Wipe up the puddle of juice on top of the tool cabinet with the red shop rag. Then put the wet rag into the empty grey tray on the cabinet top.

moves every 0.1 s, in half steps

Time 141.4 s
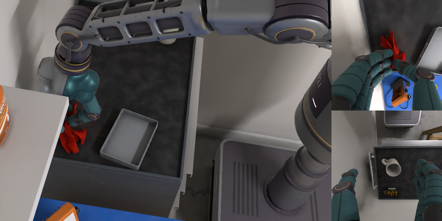C554 R545723531500600500490500401202t500381732i537616735m500616735r463616735e629560537 L461746414484599501597516484001t500534727i537508729m500505730r463508729e577617394

L534390499498506486500
L565414499498508486500
L591438499498508486500e524444479
R504496498 L606464499498508486500
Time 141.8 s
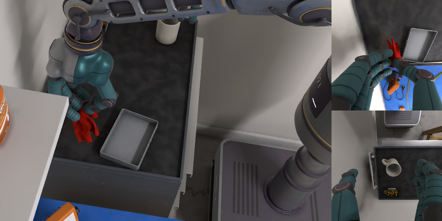C554 R545723531500600500489500401202t500381732i537616735m500616735r463616735e629560537 L475731414491600500597508479001t500534727i537508729m500505730r463508729e583603391

L605482497500506485500
L588494498500506485500
L565496499499504487500
L535496500
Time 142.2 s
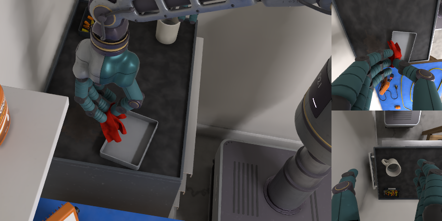C554 R546723531500600500489500401202t500381732i537616735m500616735r463616735e629561537 L490730413497600500597503475001t500534727i537508729m500505730r463508729e589592386

R503498501
L503496501
L503496501500500496500
hold
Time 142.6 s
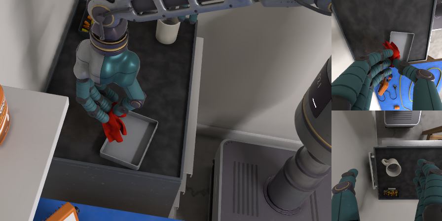C554 R545723531500600500490500401202t500381732i537616735m500616735r463616735e629560537 L491730413500600500597500475001t500534727i537508729m500505730r463508729e589592386

hold
L503496501
hold
hold
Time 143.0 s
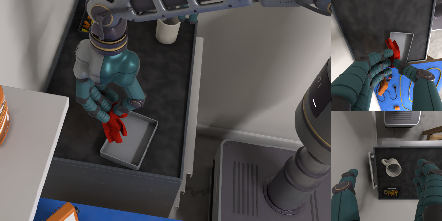C554 R546723531500600500490500401202t500381732i537616735m500616735r463616735e629560537 L491730413500600500597500475001t500534727i537508729m500505730r463508729e589592386

hold
hold
hold
hold
